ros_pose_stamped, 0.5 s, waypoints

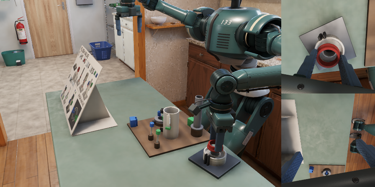R 473 -220 333, 0 1 -100, -97 -24 0, 110. L 431 434 79, 0 -1 -100, -36 -93 1, 44. Base. Camera 887 956 546, -34 -85 -40, -93 38 -3
right_pose: {position: {x: 0.4734, y: -0.2195, z: 0.3327}, orientation: {x: -0.788, y: 0.616, z: 0.002, w: 0.003}}
right_gripper: {position: 0.1100}
left_pose: {position: {x: 0.4307, y: 0.4342, z: 0.0786}, orientation: {x: 0.983, y: -0.182, z: 0.001, w: 0.004}}
left_gripper: {position: 0.0440}
base: {forward: 0.0000, left: 0.0000, turn_left: 0.000}

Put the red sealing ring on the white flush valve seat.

right_pose: {position: {x: 0.4734, y: -0.2195, z: 0.3326}, orientation: {x: -0.788, y: 0.616, z: 0.002, w: 0.003}}
left_pose: {position: {x: 0.4272, y: 0.4324, z: 0.0614}, orientation: {x: 0.983, y: -0.182, z: 0.003, w: 0.008}}
left_gripper: {position: 0.0342}
base: {forward: 0.0000, left: 0.0001, turn_left: 0.000}
